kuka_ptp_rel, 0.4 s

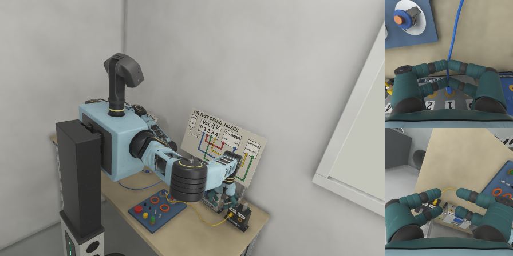R joints 58 122 -66 132 -81 76 73, 270 -450 220, 0 0 -100, -50 87 0, 22, tips 19 -19 109, 19 19 109, -19 19 109, -19 -19 109. L joints 78 10 -108 97 69 -72 -1, 377 -31 47, 9 0 -100, 7 100 1, 0, tips 19 5 110, 19 -8 110, -19 -6 110, -19 6 109. Torso joints 829. Base. Camera -400 -767 856, 72 57 -39, 66 -73 15

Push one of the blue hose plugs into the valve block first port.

R: PTP_REL {A1 -0.08, A2 -0.27, A3 0.08, A4 -0.18, A5 -0.05, A6 0.09, A7 0.09}
R: GRIP(22.2)
L: PTP_REL {A1 -0.11, A2 -0.02, A3 0.12, A4 -0.97, A5 0.27, A6 0.23, A7 -0.96}
